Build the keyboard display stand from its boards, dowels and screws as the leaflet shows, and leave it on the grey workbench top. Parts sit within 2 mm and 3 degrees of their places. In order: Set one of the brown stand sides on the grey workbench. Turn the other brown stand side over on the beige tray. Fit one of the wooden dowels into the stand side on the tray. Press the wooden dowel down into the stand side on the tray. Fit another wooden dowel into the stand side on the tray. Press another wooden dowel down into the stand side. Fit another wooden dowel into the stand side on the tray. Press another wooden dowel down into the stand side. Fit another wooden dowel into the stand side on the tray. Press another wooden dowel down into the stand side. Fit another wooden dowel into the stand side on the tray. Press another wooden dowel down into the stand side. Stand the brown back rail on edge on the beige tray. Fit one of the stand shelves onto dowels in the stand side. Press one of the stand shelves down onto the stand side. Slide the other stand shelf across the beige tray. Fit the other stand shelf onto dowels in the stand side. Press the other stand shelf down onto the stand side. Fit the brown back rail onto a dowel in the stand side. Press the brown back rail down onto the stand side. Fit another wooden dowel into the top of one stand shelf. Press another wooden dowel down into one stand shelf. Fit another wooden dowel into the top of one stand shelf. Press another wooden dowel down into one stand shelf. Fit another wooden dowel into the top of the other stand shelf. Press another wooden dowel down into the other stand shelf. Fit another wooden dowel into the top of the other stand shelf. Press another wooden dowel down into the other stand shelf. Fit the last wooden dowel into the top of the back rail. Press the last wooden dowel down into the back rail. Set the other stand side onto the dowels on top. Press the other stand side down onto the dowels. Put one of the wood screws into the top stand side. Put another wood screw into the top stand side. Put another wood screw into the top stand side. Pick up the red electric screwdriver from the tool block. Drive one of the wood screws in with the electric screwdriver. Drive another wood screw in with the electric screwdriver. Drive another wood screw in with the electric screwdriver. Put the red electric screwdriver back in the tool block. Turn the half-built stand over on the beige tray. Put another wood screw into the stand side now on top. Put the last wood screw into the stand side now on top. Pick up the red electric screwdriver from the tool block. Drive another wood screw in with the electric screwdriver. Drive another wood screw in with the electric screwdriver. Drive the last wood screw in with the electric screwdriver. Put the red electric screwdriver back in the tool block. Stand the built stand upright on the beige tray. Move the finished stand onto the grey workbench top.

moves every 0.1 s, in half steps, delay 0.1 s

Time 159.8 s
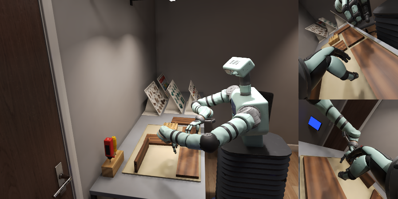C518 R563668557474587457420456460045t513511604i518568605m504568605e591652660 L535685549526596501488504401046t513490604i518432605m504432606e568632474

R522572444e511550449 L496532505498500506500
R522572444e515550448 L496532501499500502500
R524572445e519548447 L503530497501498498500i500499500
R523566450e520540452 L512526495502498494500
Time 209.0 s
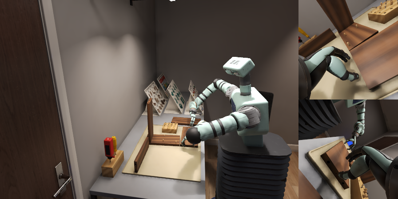C518 R581699666468586460493456410044t512511605i518568605m504568605e647621708 L564702590506597525599497487050t513492605i518430605m503429605e557641509

R503516497 L502516499
R500508492 L503508503e500500508
R499500487 L504502507e498498514
R498496485 L505502512m501500501
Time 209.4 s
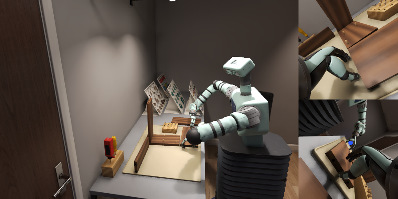C518 R581702665468586460493456410044t512511605i518568605m504568605e646623708 L564705591505597525599498487050t513492605i518430605m502429604e558642511

R498496487 L506500514
R498496491 L505500510501502498500
Lm502500501
Rt500505500
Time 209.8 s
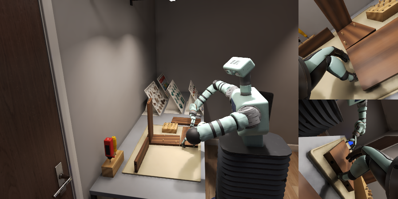C518 R581701664468586461493457410049t512506605i518568605m504568605e645623708 L564705593505597525599498486049t511491604i516429605m503430605e558643512

Rt500506500 Lt503501500i502500500m501499501
R499498496t501507500 L504500501
R498498485 L505500491501500498500t504501500
R497498468t500508500 L505500474501498498500i503500500m500499501
R493498446t501510500 L498502449t504501500m499500501
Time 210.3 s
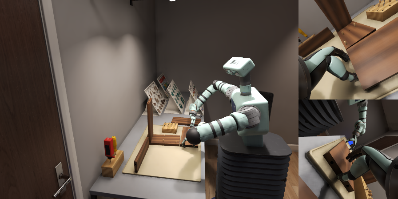C518 R581702662468586461493457410050t512505604i518568605m504568605e645623708 L565704592505597525599498487050t512491604i517429605m505429605e558643511

R487498423t501512500 L491502429t503501500e507484433
R484498412t502513500 L486502419m499500501e509476426
R485498408498498499500t503514499 L485502416e515474419
R483498408t503515499 L485502415t502501500i501501501m498499501e522474417
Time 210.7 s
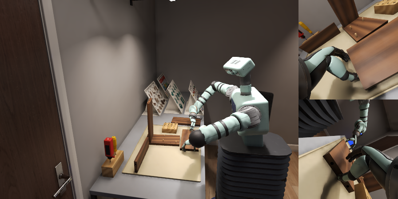C518 R577702645468587461493457410051t511505604i518568605m504568605e640626707 L562705574505597526599498487050t513492604i518429605m506430605e560638493

R483498408t503516499 L485502415e528470417
R483498408t503517499 L485502415e534466420
R484498406t503518499 L485502415m497498501e539464424
R484498406t503519499 L485502415e543464429
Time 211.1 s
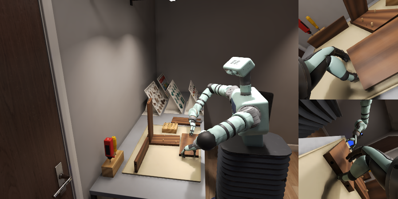C518 R574702629469587461493457410049t512506604i518568605m504568605e633629705 L559704558505597525599498487050t513492604i518429606m505430606e565633479

R484496406t503519499 L484502412m497498501e549462433
R484496406t503520499 L483502414e551460440
R484498406 L485502415i502501499m497498500e553462447
R484498406t501520498 L487504415e554464451
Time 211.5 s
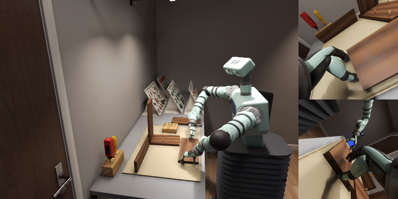C518 R570702611469587461493457410048t514508605i518568605m504568605e621634700 L555704540505597525599498487050t512492604i517429606m504430606e576624463

R483498408 L487504417m497498500e552464457
R484498410t502521498 L486502419t504500501i503501500e546466470
R483496414 L485502423m498497501
R485496431t502521497 L484502441
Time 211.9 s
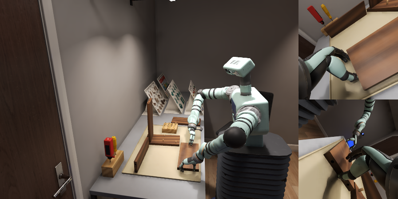C518 R567702593469587461493457410046t513509605i518568605m504568605e608638690 L551704521505597525599498487050t512493605i517429605m502430605e589615453

R483496449 L486502461
R481496465t501521497 L484502477t504499500
R479496477 L481502488t503500500i502502501m500499501
R485496485 L488502499t502490499i500507500m501502500
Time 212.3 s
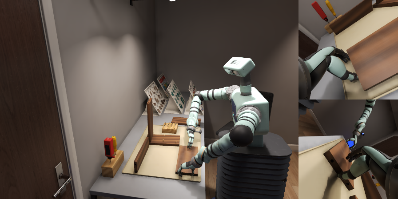C518 R563702585469587461493457410046t514510605i518568605m504568605e601639683 L547704513505597525599498487050t512493605i517430605m503431605e594612451

Rt500520497 Lt502482497i500512499m501504499
L500502506t502483498i500510499
Lt502493499i501506500m500501500
Rt499520496 Lt501503501i501502500m500498501
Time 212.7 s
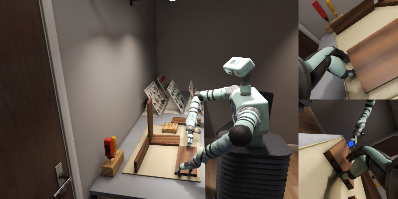C518 R561702584469587461493457410045t514510605i518568605m504568605e600640682 L545705513505597525599498488031t512478603i516434605m504435604e594612451

Lt501507501i501500500m500497501
Lt501507501
Rt499519497 Lt501506501i502499501
Rt499519497 Lt502505501m500497501
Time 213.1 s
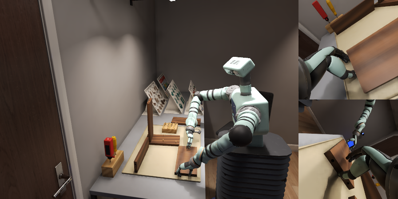C518 R561702584469587461493457410044t513512604i518568605m504568605e600640682 L545705512505597525599498488037t511483604i516433605m504433605e594612451

hold
Rt499518497 Lt502504500i502499500m500498500
hold
Lt502504500i502498500
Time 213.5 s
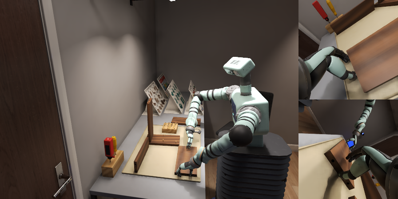C518 R562702584469587461493457410044t513511604i518568605m504568605e600640682 L546704512505597525599498488041t511486604i516433605m504432605e594612451

hold
hold
hold
Rt499517497 Lm500498500
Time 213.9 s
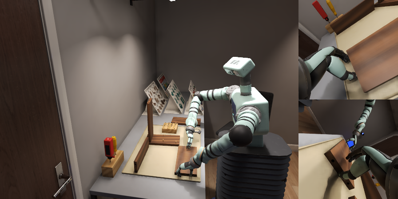C518 R561702584469587461493457410044t513511604i518568605m504568605e600640682 L546705512505597525599498488044t511488604i516432605m504432605e594612451

hold
hold
Lt502502500
Rt500517498
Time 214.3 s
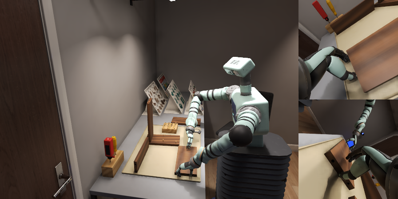C518 R561702584469587461493457410044t512511604i518568605m504568605e600640682 L546705512505597525599498488044t511488604i516432605m504431605e594612451

hold
hold
hold
hold
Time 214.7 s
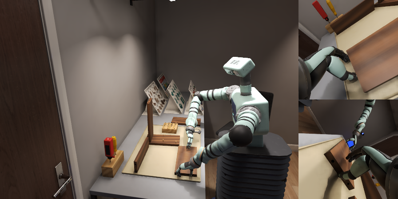C518 R561702584469587461493457410045t512511605i518568605m504568605e600640682 L546705512505597525599498488045t511489604i516432605m504431605e594612451

hold
hold
hold
hold
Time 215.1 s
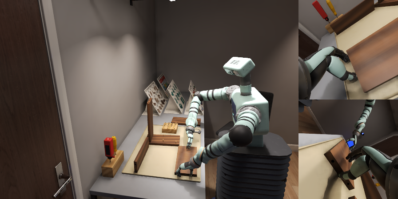C518 R561702584469587461493457410045t512511605i518568605m504568605e600640682 L546705512505597525599498488045t511489604i516432605m504431605e594612451

Rt501517498
hold
hold
hold
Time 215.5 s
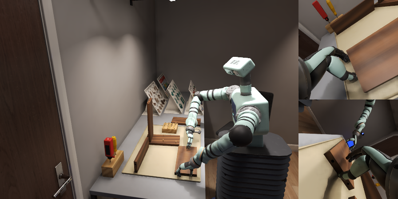C518 R561702584469587461493457410045t513510605i518568605m504568605e600640682 L546705512505597525599498488045t511489604i516432605m504431605e594612451

hold
Rt500517497
hold
hold
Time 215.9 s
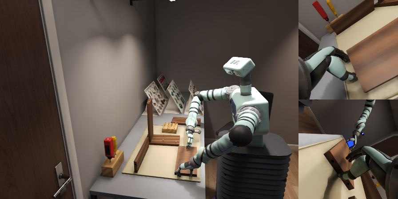C518 R561702584469587461493457410045t513511604i518568605m504568605e600640682 L546705512505597525599498488045t511489604i516432605m504431605e594612451

hold
L503502503
R501496502 L503502497
R504494509t500516498 L501500490
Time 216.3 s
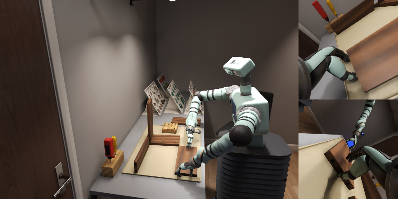C518 R561702585469586461493457410042t513513604i518568605m504568605e600640683 L546705512505597525599498488046t511489604i517432605m504430605e594612451

R505488512 L498494485
R505480512t500508499 L498482485
R504460507t500503500 L499460489t500502500i500498500
R504444507t500491502 L501442498499498498500
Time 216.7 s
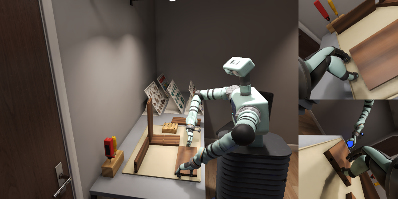C518 R562697587469586460494456410030t513525603i518568605m504568605e601636685 L545701509506597525599497487047t513490604i518431605m504430605e597608450

R506446502497504497500t500487502 L494444519492492491500i500499500
R504460495495510494500t500488501 L485456544484486483500
R502470492495512494500t500492500 L478466571483488479500
R501476490495514494500 L470468589485492479500e406490565
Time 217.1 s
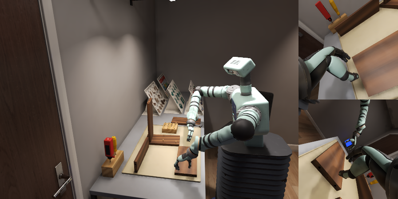C518 R563688586469586460487455412043t513513605i518568605m504568605e601630686 L542691517515597518599486496049t512492604i518429605m504430605e590605454

R504480487494514492500 L469470599489500482500e404486579
R505482483494512492500 L469474601494510486500
R506486481493512494500 L469480599499518489500
R508490479493514494500 L470486597505524491500
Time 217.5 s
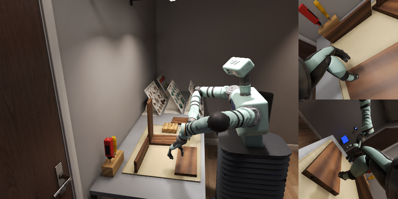C518 R563685582470587460475452416045t513511604i518568605m504568605e601632685 L535686539527596511596474491049t512492604i518429605m504430605e572603471

R507492477496514493500 L470490596509528492500
R505496476496512493500 L473494588510532495500
R505498474493512494500 L476496576511534497500
R508500473493514494500e491526481 L480500563513534498500
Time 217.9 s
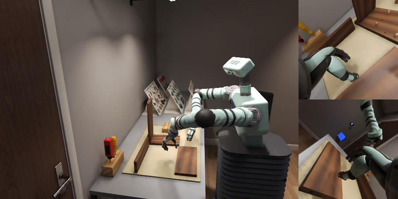C518 R563684578471587460465451420045t513511604i518568605m504568605e599635683 L529685557534593509590470470049t512492604i518429605m504430605e564604482

R508500471496514493500e490526478 L485502552513534498500
R506502471496512493500e492532477 L488504540513534499500
R504506470495512494500e493536475 L491504533512534501500
R504506470495514494500e493538473 L494504527513534499500
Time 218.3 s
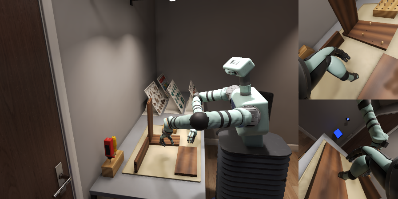C518 R565686570472587459453451427045t513511604i518568605m504568605e597644677 L525686569539592507576472442049t512492604i518429605m504430605e559613491

R507506469494514492500e496538472 L496508522513536499500
R507508469494514492500 L498508514512536501500
R507508469495514494500 L502508507512534503500
R507508469495514494500 L506508502512534503500
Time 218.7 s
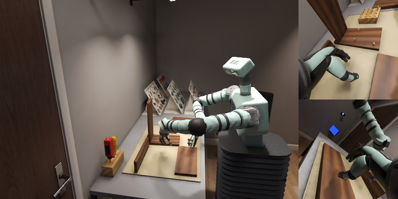C518 R566688563473587459443451434045t513511604i518568605m504568605e596653670 L524688572540592504557479421049t512492604i518429605m504430605e558622492

R505508468495512494500 L509508496512534503500
R505508468495512494500 L509510490509534505500
R507510469494514492500 L510510486511534505500
R507508469494514492500 L514510481511534505500
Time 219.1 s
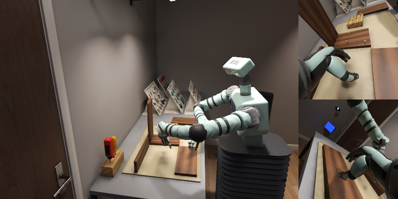C518 R566690557473587458435452441045t513511604i518568605m504568605e597659664 L526690571538592502538486408049t512492604i518429605m504430605e559627492

R507506469495514494500e502530463 L518510474510534507500
R506506471495514494500 L519510470510534507500
R506506471494512492500 L521510464510534507500
R506504471496512493500 L522512459512534508500
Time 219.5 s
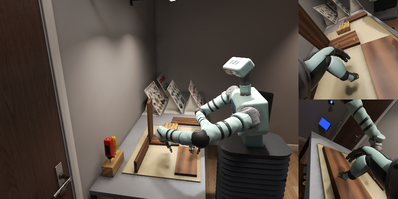C518 R567692550474587458426454451045t513511604i518568605m504568605e598667656 L529693564533594500513496401049t512492604i518429605m504430605e561634488

R508502473495514494500 L526512453512534508500
R505500476495512494500 L524510453510530509500e516510473
R504498485497508497500 L517506471507518506500
L507500492
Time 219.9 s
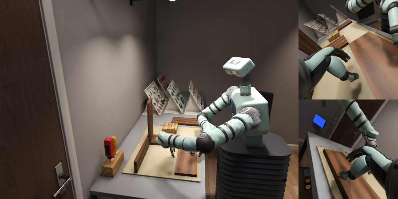C518 R568693544475587457420456459045t513511604i518568605m504568605e601673648 L533696555527596502489505401049t512492604i518429605m504430605e565637481

hold
hold
hold
hold
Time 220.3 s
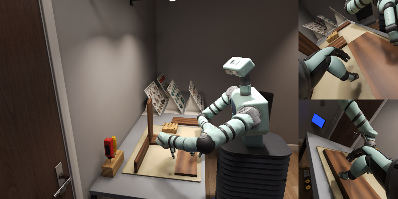C518 R568693544474587457420456460045t513511604i518568605m504568605e601674647 L533697554527596502488505401049t512492604i518429605m504430605e566637481

R504496501 L504496501
R503496503 L505496504
hold
R503498503
hold
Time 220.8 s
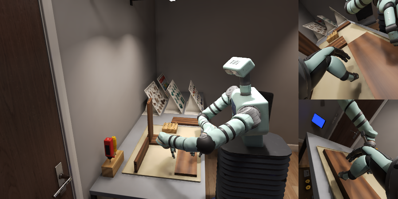C518 R568693544474587457420456460045t513511604i518568605m504568605e601674647 L534696554527596502488505401049t512492604i518429605m504430605e566637480

hold
R499510502 L504512499
R495524503498500499500 L507526498
R496526505 L506528500
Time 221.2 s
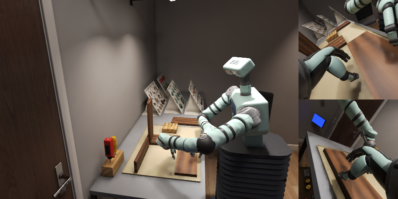C518 R568696544474586457420456460045t513511604i518568605m504568605e602675647 L534700554527596502488505401049t512492604i518429605m504430605e566639481

R499522504 L504524499
R501520502e499498502 L504518501
R499516502e498496501 L504514501499502502500
R493508502e498496501 L511508499
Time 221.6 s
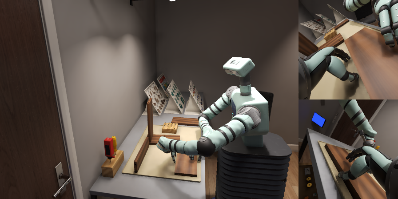C518 R567701545474586457420456460045t513511604i518568605m504568605e603675648 L535705554527596502488505401049t512492604i518429605m504430605e566642482

R489500503e493494502 L517500499
R484496504 L521502498
R484496506 L522502496t503500501
Rt498503500
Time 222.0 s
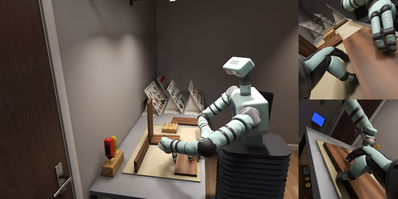C518 R564702545475586456419456460049t516506604i518568605m504568605e602674648 L537705554526597502488505401049t509492604i515429605m504430605e567642480

Rt494506500 Lt506501501i502500500
Rt492509500 L513502499t507502501
R498498501t491510500 Lt509502500i503501500
R498496501t490511500 L511500499t510502501
R498490501t489512499 L511494499i504502501
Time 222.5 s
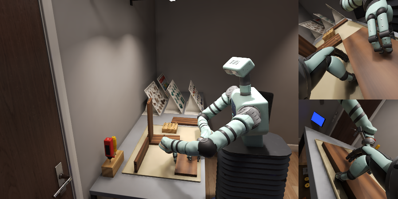C518 R564702545475586456419457460051t518504605i518568605m504568605e602674648 L537705553526597501488505401050t509491604i515428605m504430605e568642479

R497480503501498502500t489514499 L511484499501500498500t511502501i505502501
R496466507t488516499 L510468501501498498500t511502500
R494458513501496502500t487519498 L508458502501494498500i505502500
R491454524501490502500t487521498 L503456503501484498500i505502500
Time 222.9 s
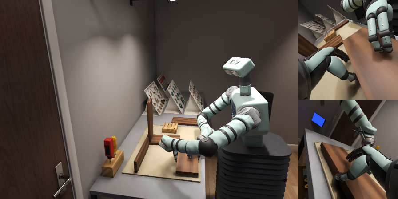C518 R564697545476587456419457459054t517502604i518568605m504568605e601673648 L537700553526597502490505401050t511492605i516429606m504430605e568640478

R487456538501486502500t487523497e472446548 L500456506501474498500t510501500i505502500
R483456545499484504500t486524497e473434559 L498456508501468498500i506502500e506466481
R480454548499482504500t486526496e476428560 L499458510501466498500t510500500
R479454550501482502500t487527496 L501458511501466498500
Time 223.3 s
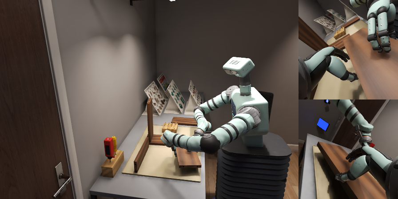C518 R563688553480586453424456452053t516502604i518568605m504568605e596663658 L535692554525597508511505401050t512493605i517430605m504430605e569633474

R477456550501482502500t487529495 L502458513501468498500
R475458549501480504500t488530495 L504460516499468498500i505502500
R473458550501480504500t489531494 L505460518499468498500
R470458552501482504500t490532494 L507460521501468498500
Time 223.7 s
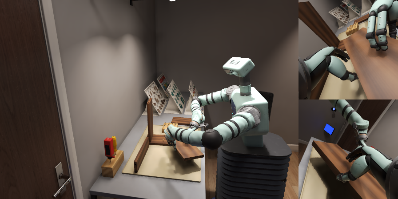C518 R560680563487587452431457441052t512504604i518568605m504568605e594648670 L532683557522597513537504407050t513492605i518429605m504430605e570626471

R469460551499482504500t491532493 L508462523502468499500
R467462549499482504500t492533493 L510462524502468499500t509500499
R468462547501482504500t492534492 L509464526502468501500
R472464540508482509500t493534492 L512468524509470505500
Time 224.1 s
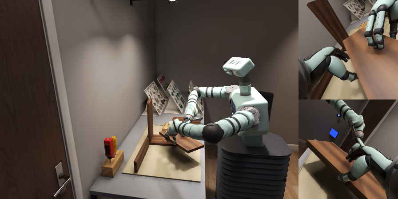C518 R554673575493587450440457433050t510505604i518568605m504568605e594629679 L530676560517597519561505421050t513492604i517428605m504430605e570618470

R474468532514484517500t495534492 L514474523516476509500i505504500
R476472526515486519500t497534492 L516476523519478514500t509501500
R478474525517486521500 L517476526520480516500
R480476525516486523500t498534492 L519478528520480516500i506504500
